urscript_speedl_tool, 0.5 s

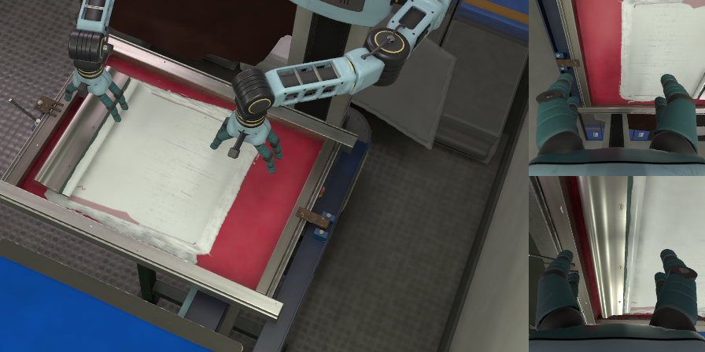R -272 1689 1081, -1 100 0, 92 1 -39, 112, tips 19 -66 131, 19 66 131, -19 66 131, -19 -66 131. L 80 1517 865, 0 100 0, -92 0 40, 112, tips 19 66 131, 19 -66 131, -19 -66 131, -19 66 131. Camera 1778, 7 88 47, 100 -8 0

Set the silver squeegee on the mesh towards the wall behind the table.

speedl(in_tool([0.001, 0.005, 0.063, 0.00, 0.00, 0.00]), a=5) # right
rq_move(13) # right
set_thumb([0.000, 0.006, 0.001]) # right
set_index([0.000, -0.008, 0.002]) # right
set_middle([0.000, -0.008, 0.002]) # right
set_ring([0.000, 0.008, 0.002]) # right
speedl(in_tool([0.000, 0.000, 0.000, 0.00, 0.00, 0.00]), a=5) # left
rq_move(0) # left
set_thumb([0.000, 0.000, 0.000]) # left
set_index([0.000, 0.000, 0.000]) # left
set_middle([0.000, 0.000, 0.000]) # left
set_ring([0.000, 0.000, 0.000]) # left
